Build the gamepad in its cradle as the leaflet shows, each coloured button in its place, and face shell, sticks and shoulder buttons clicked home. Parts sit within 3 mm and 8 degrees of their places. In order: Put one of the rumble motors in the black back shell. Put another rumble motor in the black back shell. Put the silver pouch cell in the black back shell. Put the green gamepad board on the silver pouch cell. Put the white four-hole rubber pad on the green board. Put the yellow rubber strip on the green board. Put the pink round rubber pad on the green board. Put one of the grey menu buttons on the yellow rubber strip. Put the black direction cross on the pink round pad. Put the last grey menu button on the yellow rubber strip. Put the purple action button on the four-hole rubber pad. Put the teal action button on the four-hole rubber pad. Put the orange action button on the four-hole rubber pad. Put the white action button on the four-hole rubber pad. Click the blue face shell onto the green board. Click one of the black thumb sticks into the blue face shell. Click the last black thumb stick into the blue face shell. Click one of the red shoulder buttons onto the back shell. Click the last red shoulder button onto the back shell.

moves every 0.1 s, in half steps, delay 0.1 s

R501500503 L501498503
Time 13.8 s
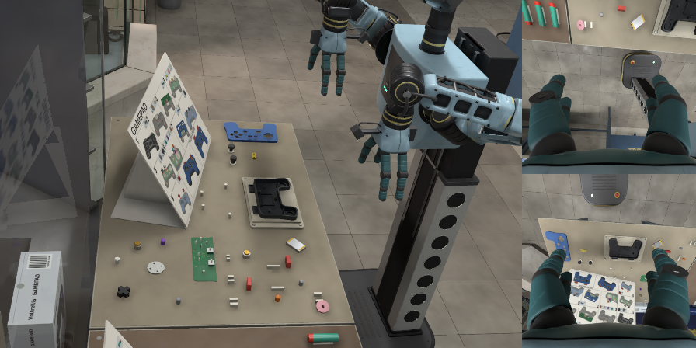C536 R559681612500600500518500402112t519434631i519566631m481566631r481434631e557646686 L584693527500600500482500598112t519566631i519434631m481434631r481566631e659651521

R501496503 L501496503
R501488503e501488498 L503488503e498488499
R503474503e500476500 L503474503e500476500
R503460503e500462500 L503460503e500460500
R503448503e501452498 L503446503e498452499
R503436503e501444496 L501434503e496446500
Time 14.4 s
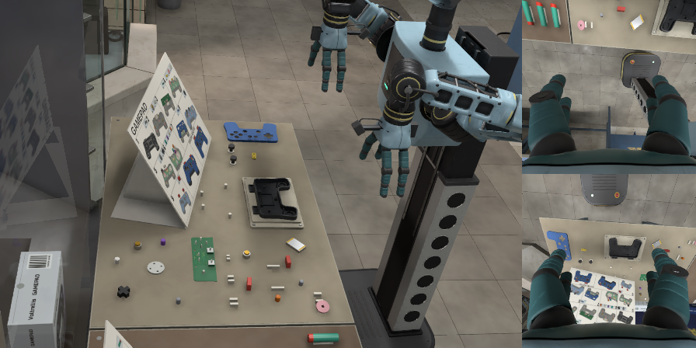C536 R559677612500600500518500402112t519434631i519566631m481566631r481434631e557641686 L584689527500600500482500598112t519566631i519434631m481434631r481566631e659645521

R501436503e501444496 L501436503e496444499
R501438503e501444498 L501438503e498444499
R501442503e501444498 L501442503e498444499
R503442503e501444498 L501442503e498444499
R503444503e501444498 L503442503e498444499
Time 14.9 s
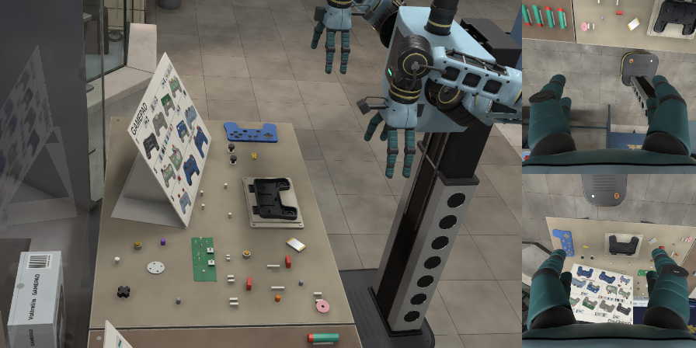C536 R559664612500600500518500402112t519434631i519566631m481566631r481434631e557629686 L584676527500600500482500598112t519566631i519434631m481434631r481566631e659634521

R503446503e498446499 L503446503e500446500
R503446503e498446499 L503446503e500446500
R503446503e498446499 L501444503e498446499
R501444503e500446500 L501444503e498444499
R501446503e500446500 L501444503e498446499
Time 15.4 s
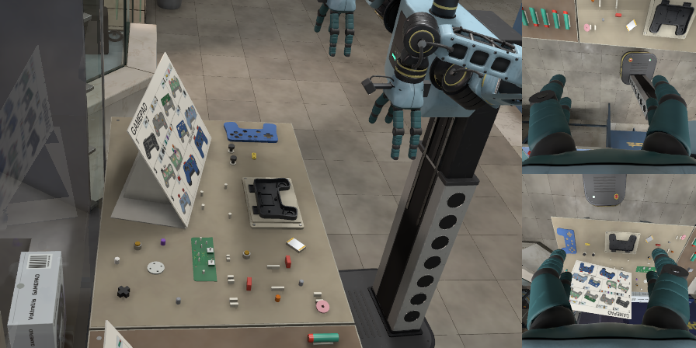C536 R559654612500600500518500402112t519434631i519566631m481566631r481434631e557620686 L584666527500600500482500598112t519566631i519434631m481434631r481566631e659625521

R501444503e501446498 L503444503e500446500
R503444503e501446498 L503444503e500446500
R503444503e501446498 L503444503e500446500
R503446503e500448500 L503446503e498446499
R503450503e498448499 L503448503e499448497
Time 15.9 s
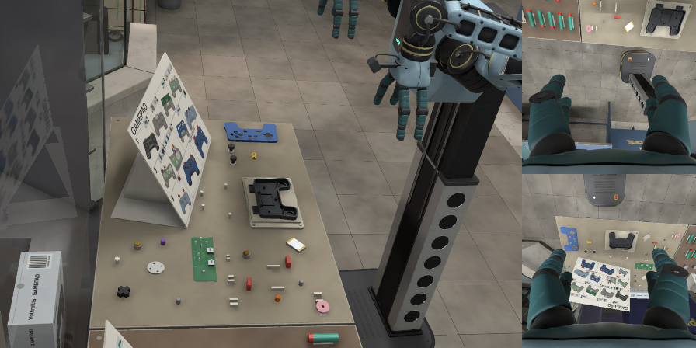C536 R559642612500600500518500402112t519434631i519566631m481566631r481434631e558607686 L584654527500600500482500598112t519566631i519434631m481434631r481566631e659611521

R503458503e496450500 L501456503e499448497
R501468503e497462501 L501468503e499460497
hold
hold
hold
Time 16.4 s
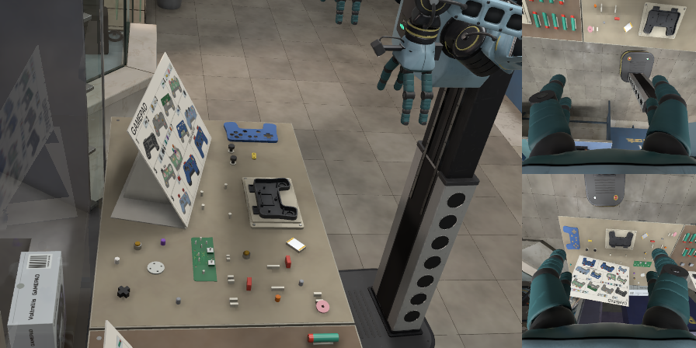C536 R559635612500600500518500402112t519434631i519566631m481566631r481434631e557600686 L584647527500600500482500598112t519566631i519434631m481434631r481566631e659604521

hold
hold
L503500503500502500500
L500510500500510500500
L498528495501526498500
L491550490500544496500
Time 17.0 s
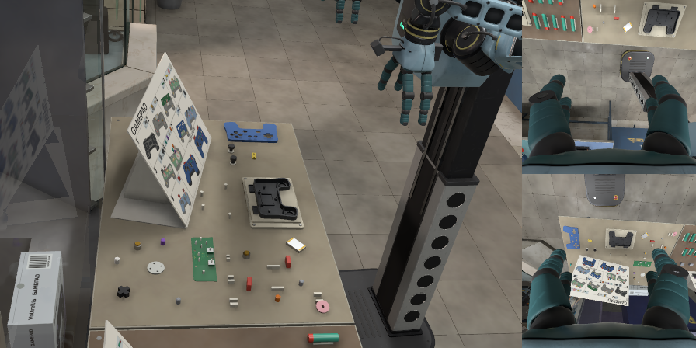C536 R559635612500600500518500402112t519434631i519566631m481566631r481434631e557600686 L583649527500600500487500599112t519566631i519434631m481434631r481566631e659605520

L485576488500566496500e474552467
L480600490500588494500e466570460
L475622499502608494500e459586457
L471638515502628494500e449598460
L466650534502644494500e439608464
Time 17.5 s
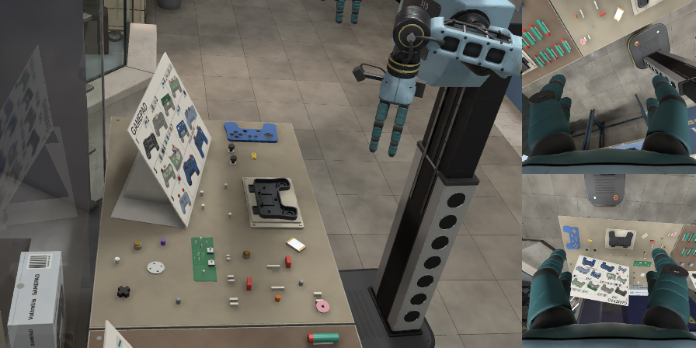C536 R559635612500600500518500402112t519434631i519566631m481566631r481434631e557599686 L579670525505600500548498587112t519566631i519434631m481434631r481566631e652619512

L461656558504660495500e431618472
L459656581503672497500e426626481
L459648604504678501500e423624495
L460636624502680505500e420620508
L461616637503678510500e420610519
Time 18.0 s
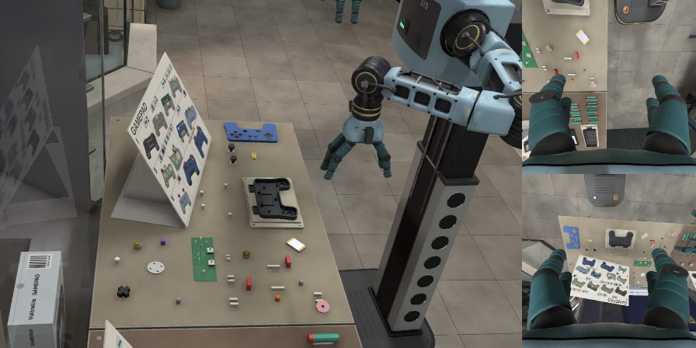C536 R559635612500600500518500402112t519434631i519566631m481566631r481434631e557599686 L570701541505600496599495487112t519566631i519434631m481434631r481566631e637644509

L467596646500672511500e421602528
L473576646499658515500
L480556638498642516500
L486540623498620516500
L492526602499596515500
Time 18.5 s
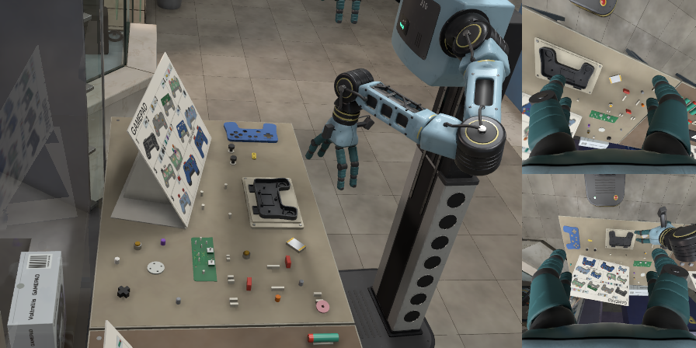C536 R559635612500600500518500402112t519434631i519566631m481566631r481434631e557599686 L564717568492600497534500406112t519566631i519434631m481434631r481566631e622663515

L495514575498568510500
L498506546499540508500
L500502523
hold
hold
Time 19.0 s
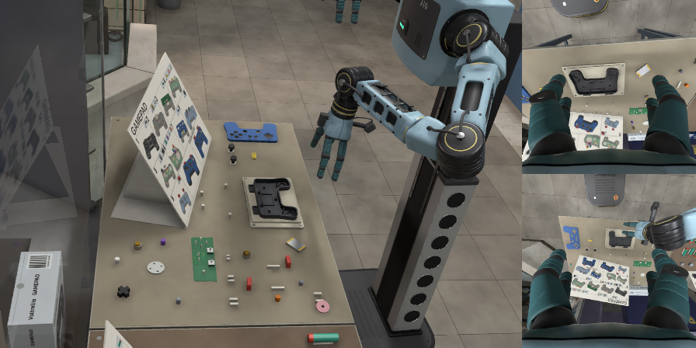C536 R559635612500600500518500402112t519434631i519566631m481566631r481434631e557599686 L563719578486599499503500400112t519566631i519434631m481434631r481566631e618667518

hold
hold
hold
L503498503
L505498504
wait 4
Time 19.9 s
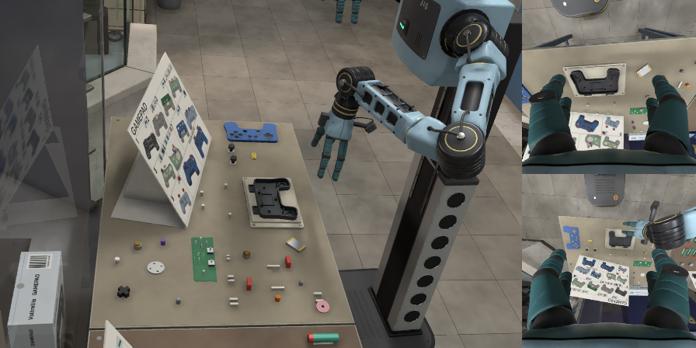C536 R559635612500600500518500402112t519434631i519566631m481566631r481434631e557599686 L564719578486599500503500400112t519566631i519434631m481434631r481566631e619667518

B504502499
B512506498
R499500502 B521511497
L494502498 B529516496
B536519495
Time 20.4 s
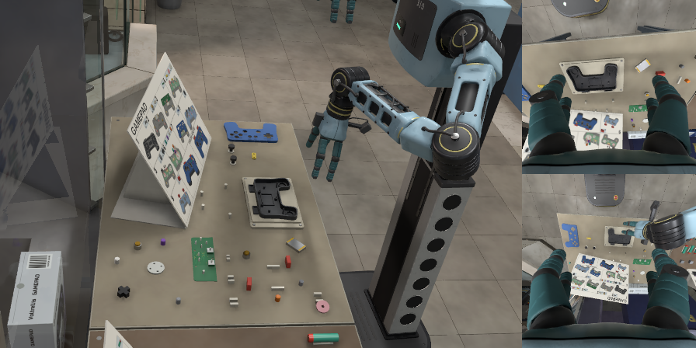C536 R553634608500600500517500402112t519434631i519566631m481566631r481434631e550600681 L557719574486599499502500400112t519566631i519434631m481434631r481566631e610667513

B542522494
B547525493
B550527492
B552527492
B553527492
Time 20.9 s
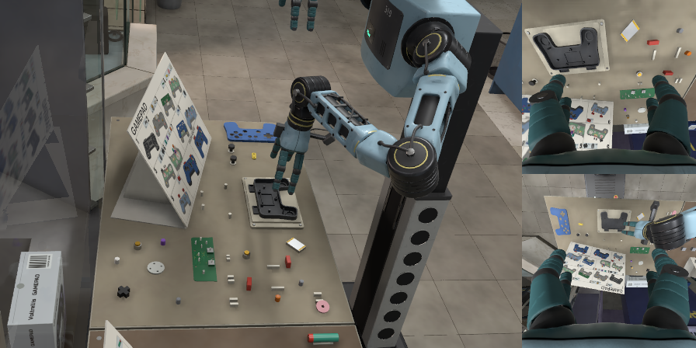C536 R528635591500600500515500401112t519434631i519566631m481566631r481434631e528599665 L531719557486599500500500400112t519566631i519434631m481434631r481566631e583667496

B551527492
B548526493
B544523494
B538520494
B531516495
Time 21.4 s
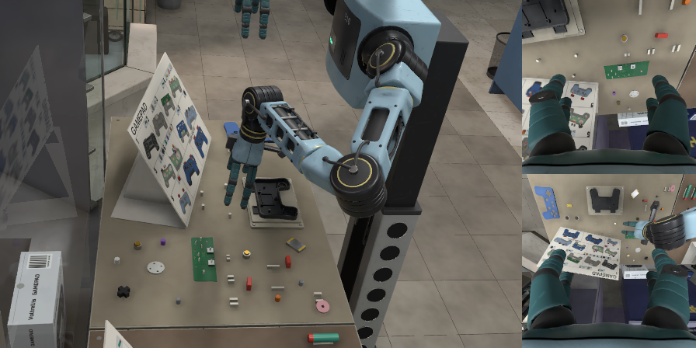C536 R505635577501600501512501401112t519434631i519566631m481566631r481434631e510599653 L508720543486599501497500400112t519566631i519434631m481434631r481566631e561667482

B523512496
B514508498
B506503499
hold
hold
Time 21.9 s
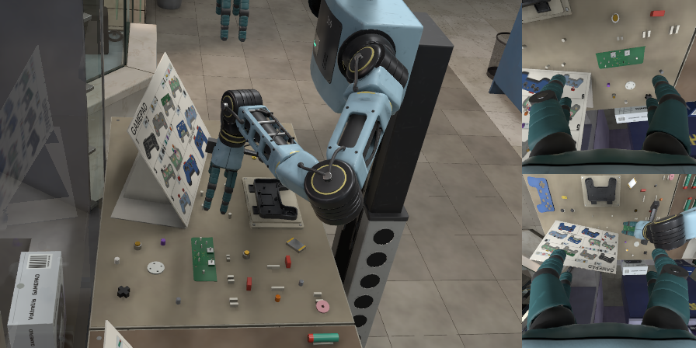C536 R497635573500600500511500401112t519434631i519566631m481566631r481434631e500599648 L499719539486599501496500400112t519566631i519434631m481434631r481566631e549667475

hold
hold
hold
E493503
E477512
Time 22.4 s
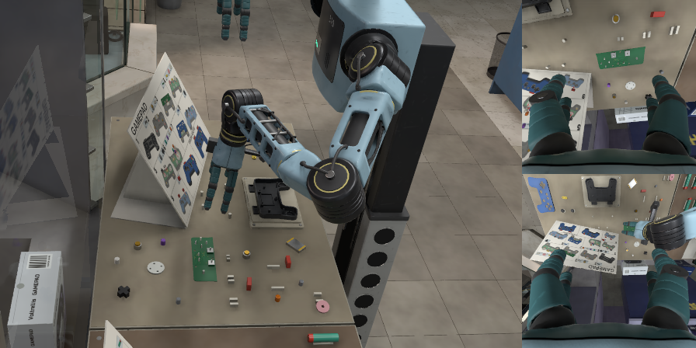C536 R497635573501600501511500401112t519434631i519566631m481566631r481434631e500599647 L499720539486599501496500400112t519566631i519434631m481434631r481566631e550667475

E461520
E459521
hold
hold
hold
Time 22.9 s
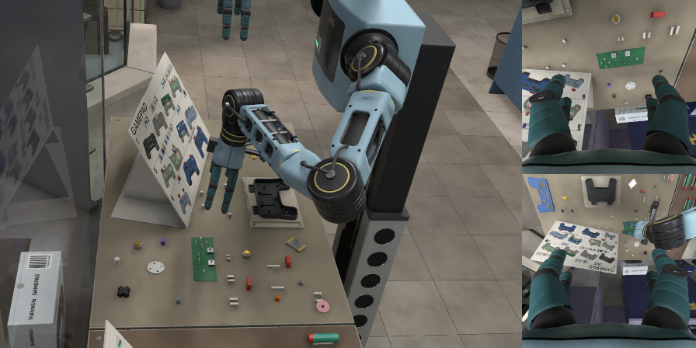C536 R497635573500600500511500401112t519434631i519566631m481566631r481434631e500599647 L499719539486599501496500400112t519566631i519434631m481434631r481566631e550667475

hold
hold
hold
hold
hold
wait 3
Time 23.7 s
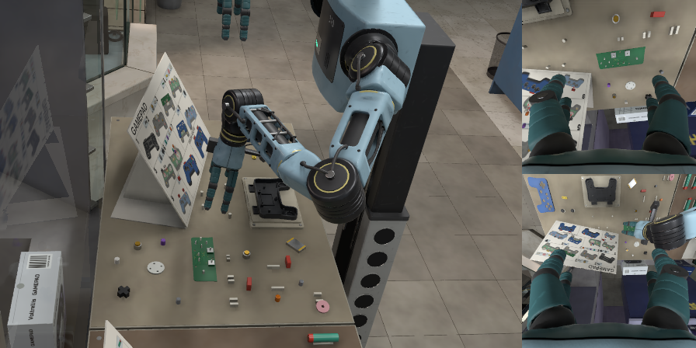C536 R497635573500600500511500401112t519434631i519566631m481566631r481434631e500599647 L499719539486599501496500400112t519566631i519434631m481434631r481566631e550667475

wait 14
R504508500500496502500t500509500i500491500m500491500r500509500 L494504497500504502500t500490500i500510500m500510500r500490500
R507522495500492502500t500512500i500488500m500488500r500512500 L485512490500508502500t500488500i500512500m500512500r500488500
R510544485499484506500t500511500i500489500m500489500r500511500 L466526478500516504500t500489500i500511500m500511500r500489500
R513568477499474508500t500511499i500490499m500490499r500510499 L449540468501524506500t500489500i500511500m500511500r500489500
R516592468497466512500t500511499i500489499m500489499r500511499 L430556464501532510500t500489499i500511500m500511500r500489500
R518608464494458513500t500511494i500489496m500489496r500511496e482538482 L414568464503538512500t500489495i500511497m500511497r500489497
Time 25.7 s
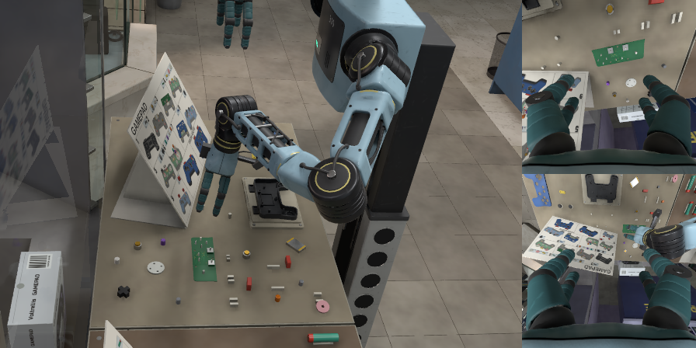C536 R498641571498600500519501402089t519448631i519553631m481553631r481447631e499602646 L494723536485599502488500401089t519552631i519447631m481447631r481553631e550666475

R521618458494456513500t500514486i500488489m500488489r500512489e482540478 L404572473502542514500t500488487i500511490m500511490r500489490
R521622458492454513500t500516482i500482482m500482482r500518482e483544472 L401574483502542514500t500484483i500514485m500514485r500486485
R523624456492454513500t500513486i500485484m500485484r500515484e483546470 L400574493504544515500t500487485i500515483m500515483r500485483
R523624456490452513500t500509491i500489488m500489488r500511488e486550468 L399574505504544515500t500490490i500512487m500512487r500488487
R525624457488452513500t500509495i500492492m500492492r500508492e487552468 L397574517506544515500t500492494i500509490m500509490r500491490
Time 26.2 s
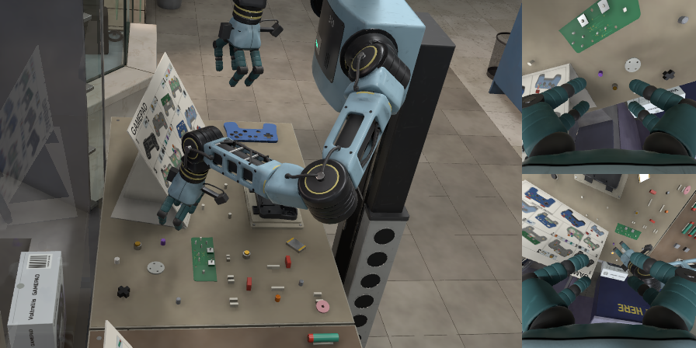C536 R501665562489599495548501412044t519471614i519531617m481531617r481469617e495610640 L475738531479597510461501408047t519530615i519466619m481467619r481533619e546670479

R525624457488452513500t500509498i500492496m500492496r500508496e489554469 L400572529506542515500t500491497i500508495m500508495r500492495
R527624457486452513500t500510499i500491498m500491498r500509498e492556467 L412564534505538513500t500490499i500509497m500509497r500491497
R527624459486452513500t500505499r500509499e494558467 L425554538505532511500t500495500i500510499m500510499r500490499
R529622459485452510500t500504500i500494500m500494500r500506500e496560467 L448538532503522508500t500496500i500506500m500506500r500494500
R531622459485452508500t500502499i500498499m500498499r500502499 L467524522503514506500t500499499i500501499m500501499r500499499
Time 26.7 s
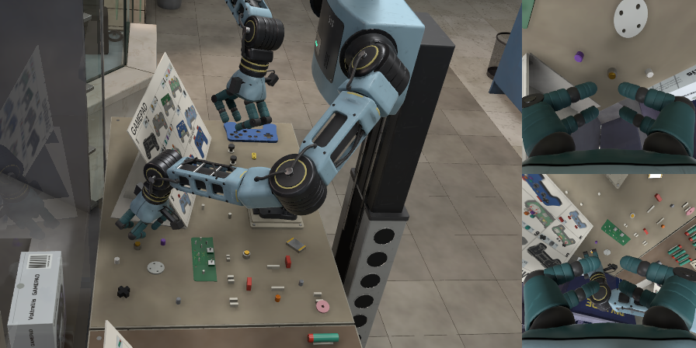C536 R506693551484597482576501436019t519484609i519519609m481519609r481482609e493623631 L454754536477595522435501424019t519517609i519482609m481482609r481518609e532677494

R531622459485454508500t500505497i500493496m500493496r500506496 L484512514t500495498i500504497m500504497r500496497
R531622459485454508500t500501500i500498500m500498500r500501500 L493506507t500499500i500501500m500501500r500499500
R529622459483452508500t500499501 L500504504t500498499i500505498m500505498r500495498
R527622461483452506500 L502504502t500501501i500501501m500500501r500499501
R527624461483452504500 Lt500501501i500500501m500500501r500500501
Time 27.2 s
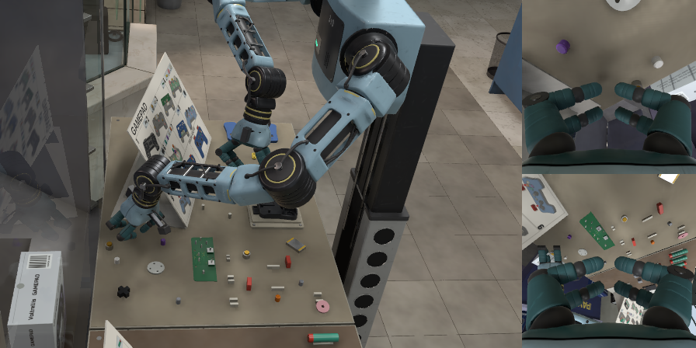C536 R511716542486594469592501461012t519486608i519514608m481514608r481486608e494635625 L451756538476594524431501427013t519514608i519485608m481485608r481515608e531678497

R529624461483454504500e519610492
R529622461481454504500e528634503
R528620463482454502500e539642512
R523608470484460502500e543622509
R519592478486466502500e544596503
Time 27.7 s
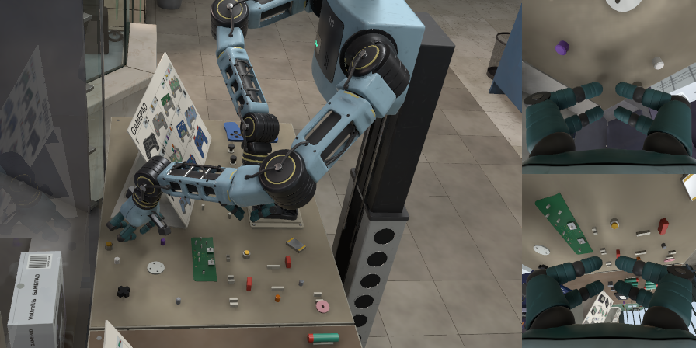C536 R517741533498590456600500494014t519485609i519515609m481515609r481485609e499657623 L451757538475594524432500427013t519515609i519485609m481485609r481515609e531678497

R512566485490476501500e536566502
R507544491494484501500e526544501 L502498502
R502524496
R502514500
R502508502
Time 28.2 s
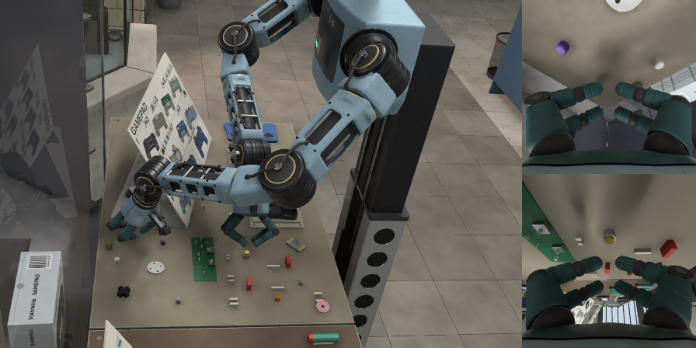C536 R520755529505587451599500511014t519485609i519515609m481515609r481485609e506671623 L451757538475594524431500427014t519515609i519485609m481485609r481515609e531678497

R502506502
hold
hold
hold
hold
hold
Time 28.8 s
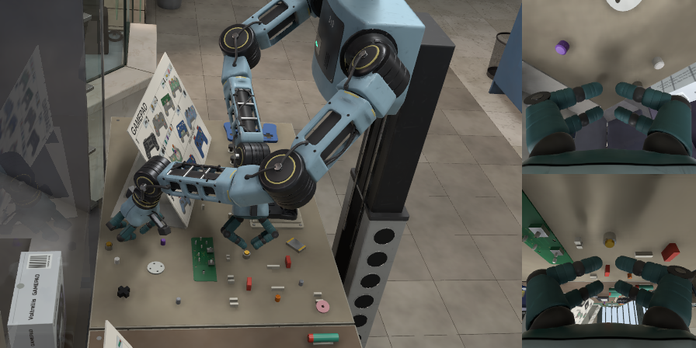C536 R520756529505587451599501512014t519485609i519515609m481515609r481485609e506672623 L451757538475594524431500427014t519515609i519485609m481485609r481515609e531678497

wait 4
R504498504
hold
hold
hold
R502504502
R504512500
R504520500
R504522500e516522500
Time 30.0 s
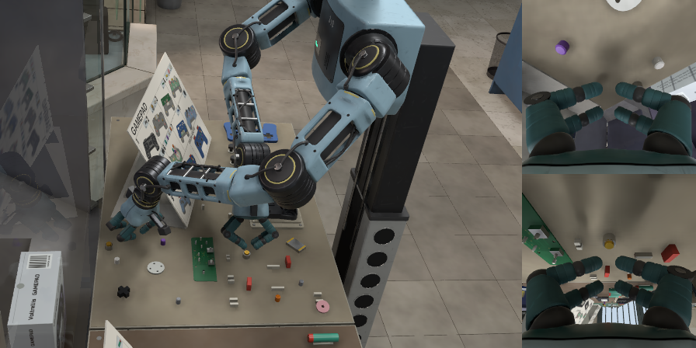C536 R520757529505587451599501512014t519485609i519515609m481515609r481485609e507673623 L451757538475594524431500427014t519515609i519485609m481485609r481515609e531678497

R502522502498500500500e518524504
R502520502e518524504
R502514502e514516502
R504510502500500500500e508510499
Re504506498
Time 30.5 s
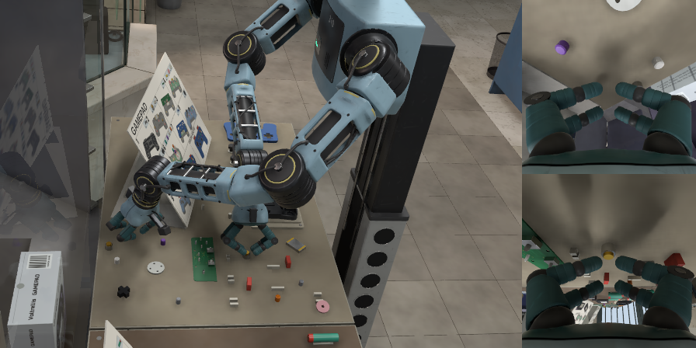C536 R520761529506586450599500512014t519485609i519515609m481515609r481485609e510677623 L451757538475594524431500427014t519515609i519485609m481485609r481515609e531678497

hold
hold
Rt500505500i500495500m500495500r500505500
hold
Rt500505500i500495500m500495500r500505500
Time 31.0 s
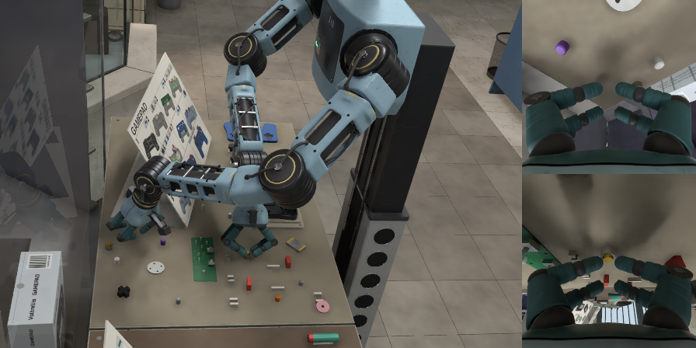C536 R521762529506587450599500512010t519487609i519513609m481513609r481487609e510677623 L451757538475594524431500427014t519515609i519485609m481485609r481515609e531678497

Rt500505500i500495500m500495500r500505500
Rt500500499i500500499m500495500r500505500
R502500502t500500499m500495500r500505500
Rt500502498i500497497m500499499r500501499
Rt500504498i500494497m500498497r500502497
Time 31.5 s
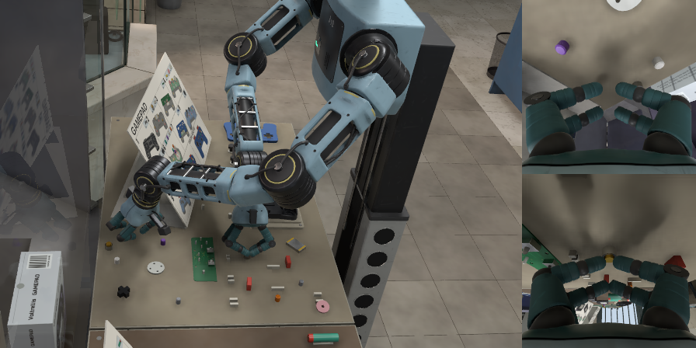C536 R521762529506587450599500512007t519489609i519512610m481507610r481493609e510677623 L451757538475594524431500427014t519515609i519485609m481485609r481515609e531678497

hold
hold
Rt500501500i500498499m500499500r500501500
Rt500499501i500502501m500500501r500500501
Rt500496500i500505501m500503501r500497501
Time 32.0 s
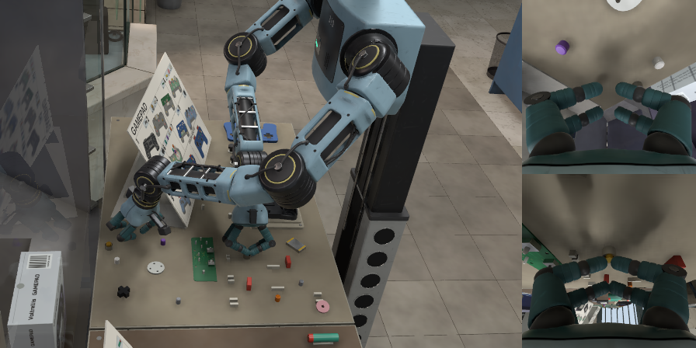C536 R521762529506587450599500512003t519491609i519510609m481507608r481493608e510677623 L451757538475594524431500427014t519515609i519485609m481485609r481515609e531678497

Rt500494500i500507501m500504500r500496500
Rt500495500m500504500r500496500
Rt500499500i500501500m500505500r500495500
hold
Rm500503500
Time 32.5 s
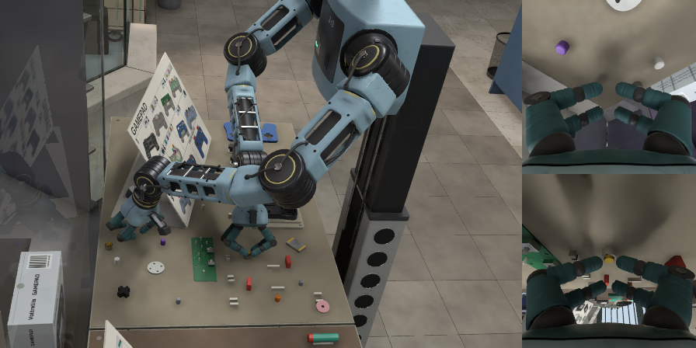C536 R521762529506587450599500512014t519486609i519516610m481512609r481488609e510677623 L451757538475594524431500427014t519515609i519485609m481485609r481515609e531678497

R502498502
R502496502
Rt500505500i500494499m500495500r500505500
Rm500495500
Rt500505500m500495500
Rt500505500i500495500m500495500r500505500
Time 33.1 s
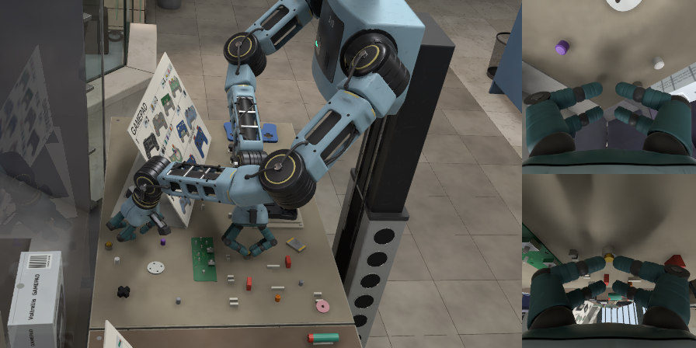C536 R521762529506587450599500512005t519490609i519511609m481511609r481489609e510677623 L451757538475594524431500427014t519515609i519485609m481485609r481515609e531678497

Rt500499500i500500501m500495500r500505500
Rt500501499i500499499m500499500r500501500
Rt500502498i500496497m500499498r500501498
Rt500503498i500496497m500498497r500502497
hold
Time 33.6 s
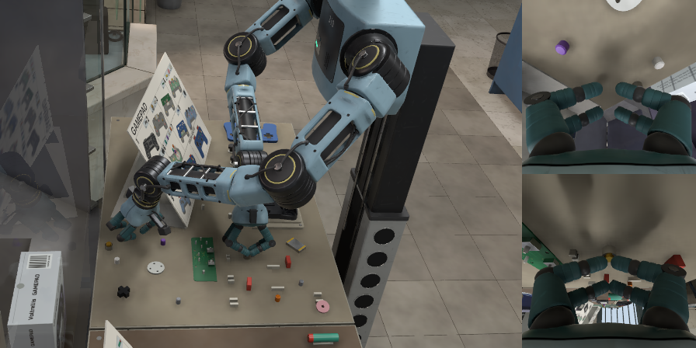C536 R521762529506587450599500512003t519491609i519510610m481507609r481493608e510677623 L451757538475594524431500427014t519515609i519485609m481485609r481515609e531678497

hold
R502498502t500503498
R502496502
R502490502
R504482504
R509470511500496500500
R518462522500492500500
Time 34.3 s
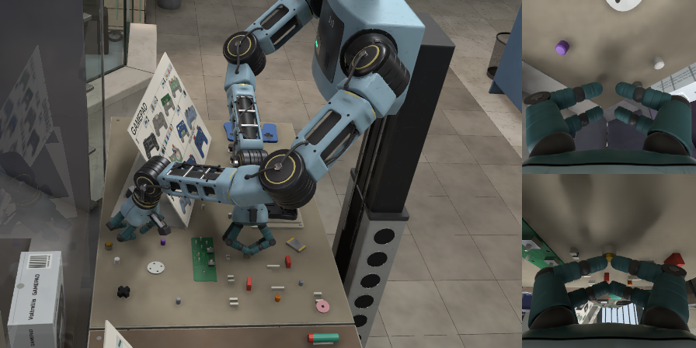C536 R521760529506587450599500512003t519491609i519510610m481507608r481493608e509676624 L451757538475594524431500427014t519515609i519485609m481485609r481515609e531678497

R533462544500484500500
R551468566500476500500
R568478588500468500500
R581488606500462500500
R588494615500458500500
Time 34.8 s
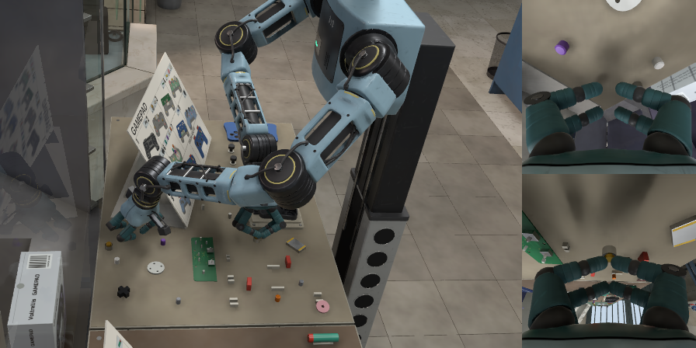C536 R528754538511587451597501523003t519491609i519510610m481507608r481493608e503674632 L451757538475594524431500427014t519515609i519485609m481485609r481515609e531678497

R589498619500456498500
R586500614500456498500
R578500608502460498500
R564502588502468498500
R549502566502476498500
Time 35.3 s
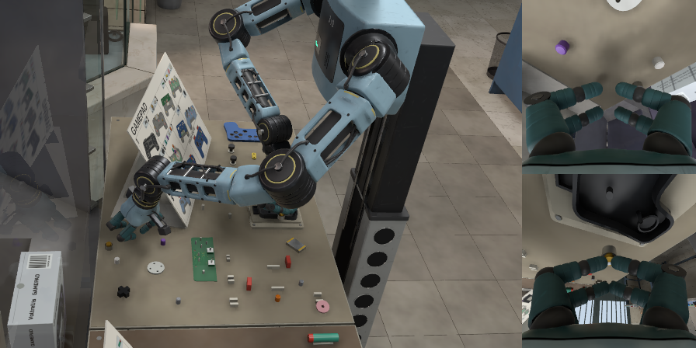C536 R545753561524587456587501550003t519491609i519510610m481507608r481493608e499671645 L451757538475594524431500427014t519515609i519485609m481485609r481515609e531678497

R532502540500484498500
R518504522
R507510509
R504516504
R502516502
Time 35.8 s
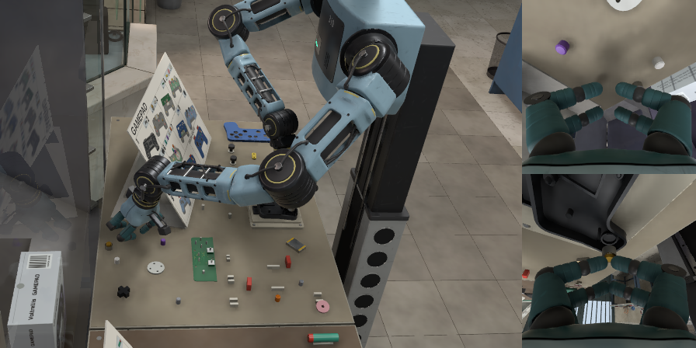C536 R551754569529586459581501559003t519491609i519510610m481507608r481493608e498670649 L451757538475594524431500427014t519515609i519485609m481485609r481515609e531678497

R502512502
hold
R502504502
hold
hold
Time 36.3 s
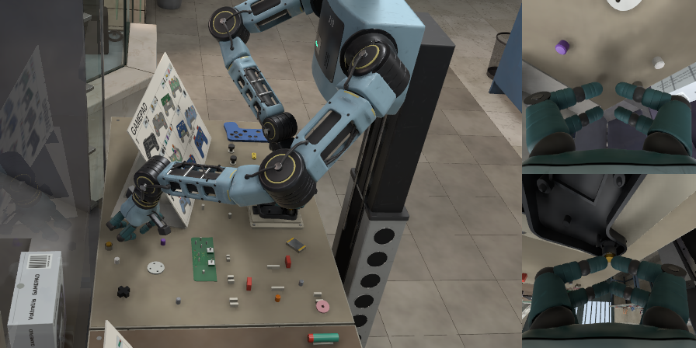C536 R551756569530586459580500560003t519491609i519510610m481507608r481493608e499671648 L451757538475594524431500427014t519515609i519485609m481485609r481515609e531678497

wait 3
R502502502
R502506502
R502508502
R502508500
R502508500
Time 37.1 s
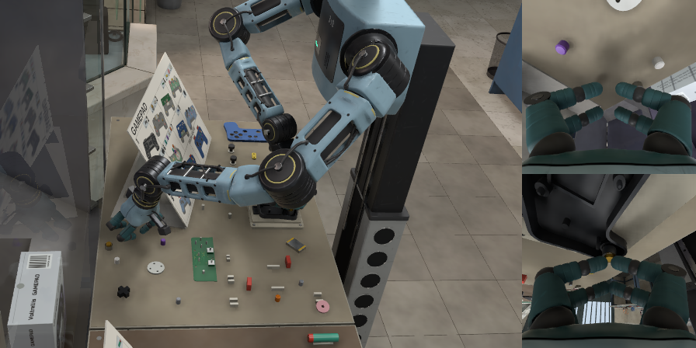C536 R551758570530586459580500560003t519491609i519510610m481507608r481493608e499672648 L451757538475594524431500427014t519515609i519485609m481485609r481515609e531678497

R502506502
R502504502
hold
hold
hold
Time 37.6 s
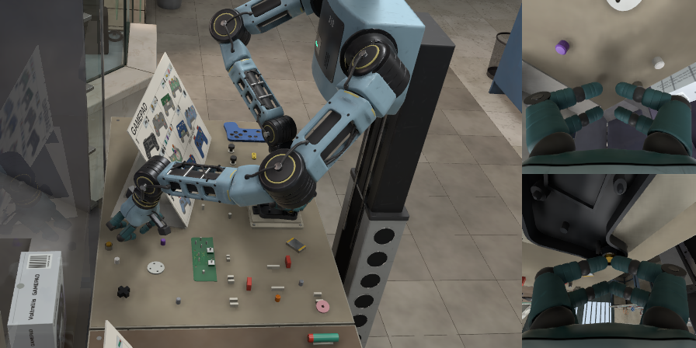C536 R551759569530586459580500560003t519491609i519510610m481507608r481493608e500672648 L451757538475594524431500427014t519515609i519485609m481485609r481515609e531678497

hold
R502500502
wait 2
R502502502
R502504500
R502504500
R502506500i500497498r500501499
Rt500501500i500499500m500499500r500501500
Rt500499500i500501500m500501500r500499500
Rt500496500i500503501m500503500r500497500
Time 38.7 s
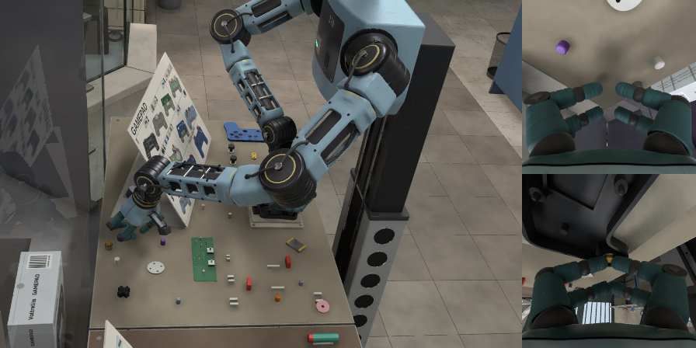C536 R551759569529587460580500559003t519491609i519510609m481507608r481493608e500672647 L451757538475594524431500427014t519515609i519485609m481485609r481515609e531678497

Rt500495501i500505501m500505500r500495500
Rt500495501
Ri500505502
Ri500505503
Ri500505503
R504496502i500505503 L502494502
